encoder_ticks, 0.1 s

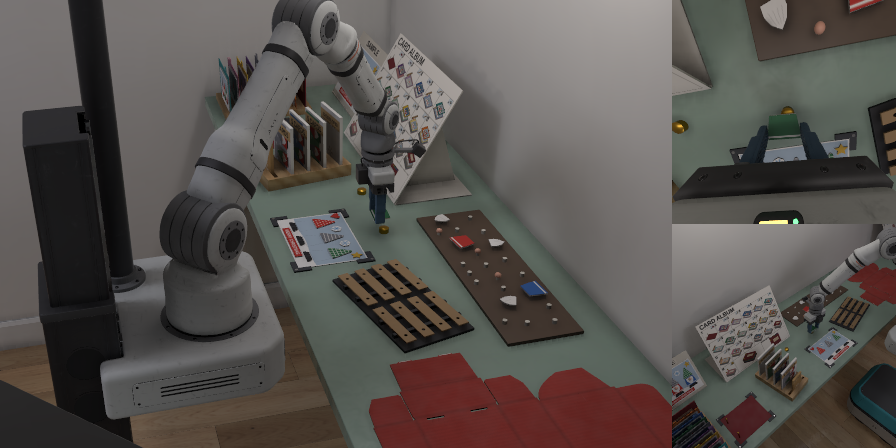R joints -42 44 97 0 38 47, 483 380 47, 1 1 -100, -9 -100 -1, 45. Torso joints 481. Base. Camera -109 -1360 1035, 24 84 -48, 96 -28 0
1570,2546,3154,2045,2485,2587,45,481,0,0,2048

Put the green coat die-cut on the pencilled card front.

1509,2521,3209,2045,2455,2627,43,481,0,0,2048
